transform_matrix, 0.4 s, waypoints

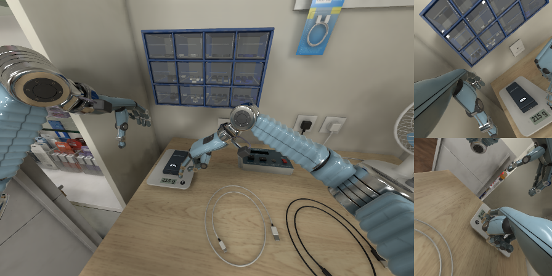R 512 81 73, 7 -21 -97, 0 98 -21, 0, tips 37 122 84, 32 170 125, 6 63 74, -9 58 73, -23 59 69. L 513 299 214, 0 0 -100, -100 0 0, 108, tips 16 -23 126, 25 -155 127, 6 -155 127, -11 -156 122, -28 -156 103. Camera 164 14 433, 84 13 -53, 15 -99 0
right matrix: -0.998 -0.002 0.066 0.512 -0.016 0.977 -0.212 0.081 -0.064 -0.213 -0.975 0.073; gripper: 0.000; thumb: 0.037 0.122 0.084; index: 0.032 0.170 0.125; middle: 0.006 0.063 0.074; ring: -0.009 0.058 0.073; little: -0.023 0.059 0.069
left matrix: 0.000 -1.000 -0.001 0.513 -1.000 0.000 -0.001 0.299 0.001 0.001 -1.000 0.214; gripper: 0.108; thumb: 0.016 -0.023 0.126; index: 0.025 -0.155 0.127; middle: 0.006 -0.155 0.127; ring: -0.011 -0.156 0.122; little: -0.028 -0.156 0.103

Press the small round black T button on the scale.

right matrix: -0.998 -0.003 0.066 0.511 -0.017 0.977 -0.212 0.081 -0.064 -0.212 -0.975 0.071; thumb: 0.034 0.119 0.087; index: 0.032 0.167 0.126; middle: 0.006 0.062 0.070; ring: -0.009 0.058 0.066; little: -0.021 0.058 0.057
left matrix: 0.000 -1.000 0.000 0.514 -1.000 0.000 0.000 0.299 0.000 0.000 -1.000 0.214
